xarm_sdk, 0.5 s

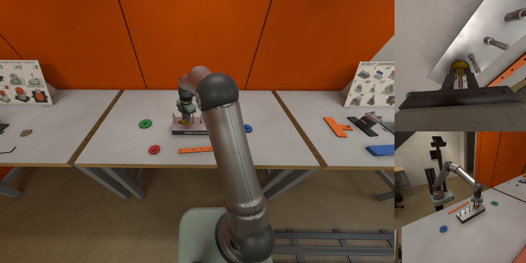R 581 205 77, -7 6 -100, -73 -69 1, 26. Camera 11 149 615, 66 -1 -75, -2 -100 0
arm.set_servo_cartesian([581.1, 205.3, 76.7, 179.5, 5.1, -46.8])
arm.set_gripper_position(200)

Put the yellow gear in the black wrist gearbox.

arm.set_servo_cartesian([581.1, 205.3, 76.9, 179.5, 5.1, -46.8])
arm.set_gripper_position(400)
